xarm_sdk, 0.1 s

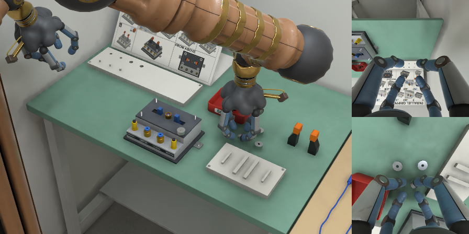R 645 -163 29, 0 0 -100, -97 25 0, 36, tips 0 -28 179, 27 0 178, 0 27 179, -28 0 179. L 380 303 221, 46 7 -88, -72 61 -33, 50, tips 0 35 179, 35 0 179, 0 -35 179, -34 0 179. Base. Camera -348 -800 1102, 56 50 -66, 67 -74 0
right.set_servo_cartesian([645.4, -162.7, 29.0, 180.0, -0.2, -104.6])
right.set_gripper_position(155)
right.move_thumb(0.0, -27.9, 179.0)
right.move_index(27.0, -0.2, 178.4)
right.move_middle(0.1, 27.4, 178.9)
right.move_ring(-27.9, -0.1, 178.8)
left.set_servo_cartesian([380.3, 302.8, 221.2, -159.6, 19.3, -123.5])
left.set_gripper_position(217)
left.move_thumb(0.0, 34.8, 179.2)
left.move_index(35.0, 0.0, 178.9)
left.move_middle(0.0, -34.6, 178.9)
left.move_ring(-34.1, 0.0, 178.7)
base.move(0.0, 0.0, 0.0)

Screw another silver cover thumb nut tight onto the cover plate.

right.set_servo_cartesian([646.2, -157.9, 30.1, 180.0, -0.2, -104.5])
right.set_gripper_position(156)
right.move_index(27.3, -0.2, 178.5)
right.move_middle(0.1, 27.3, 178.9)
right.move_ring(-28.1, 0.0, 179.3)
left.set_servo_cartesian([380.3, 302.6, 221.2, -159.6, 19.3, -123.5])
left.set_gripper_position(214)
left.move_thumb(0.0, 34.5, 178.3)
left.move_index(34.9, 0.0, 178.5)
left.move_middle(0.0, -34.4, 178.4)
left.move_ring(-34.4, 0.0, 178.4)
